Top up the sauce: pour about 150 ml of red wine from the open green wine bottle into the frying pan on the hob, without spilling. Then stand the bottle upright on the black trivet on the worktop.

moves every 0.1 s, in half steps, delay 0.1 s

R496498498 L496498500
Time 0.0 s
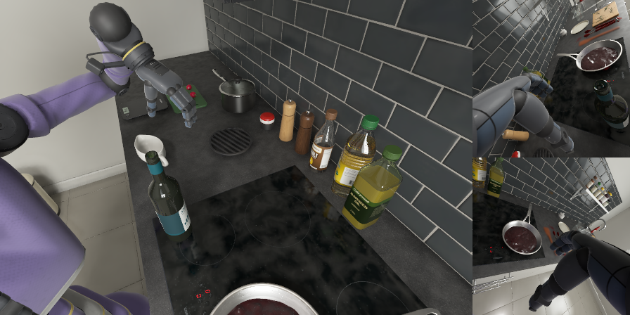C542 R432566264500600500593500465082t517489604i526592607m507592607e382531201 L458572361500600500406500535082t517511604i526408607m507408607e403575417

Lt500502499i500498499m500498499
Lt500508497i500492496m500492496
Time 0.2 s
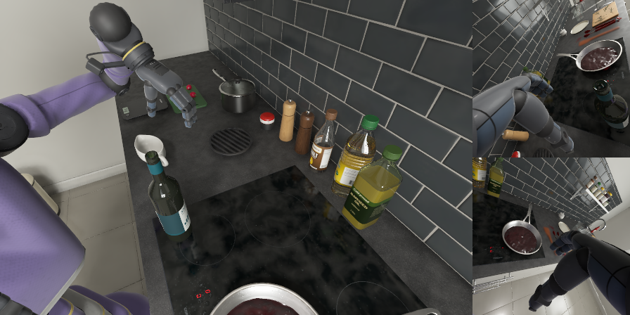C542 R432566263500600500593500464082t517489604i526592607m507592607e382531201 L458572361500600500406500535082t517511604i526408607m507408607e403575417

Lt499513492i500485491m500485491
Lt499516489i500486490m500485489
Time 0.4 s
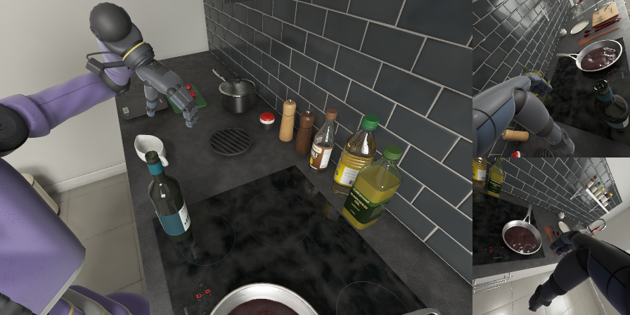C542 R432566263500600500593500464082t517489604i526592607m507592607e382531201 L458572361500600500406500535082t517515602i526403604m507403604e403575417

Lt499512490i500487490
Lt499507493m500492493
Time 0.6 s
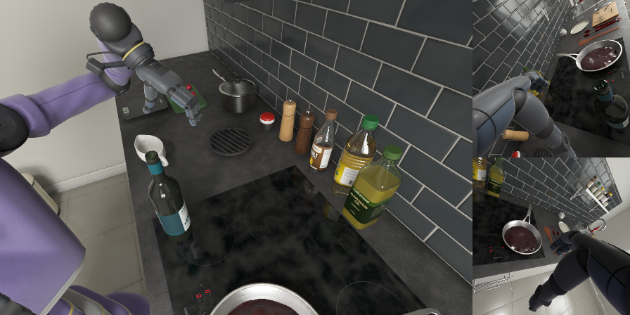C542 R432566263500600500593500464082t517489604i526592607m507592607e382531201 L458572361500600500406500535082t516526595i526393597m507393597e403575417

hold
Lt501502498i500498498
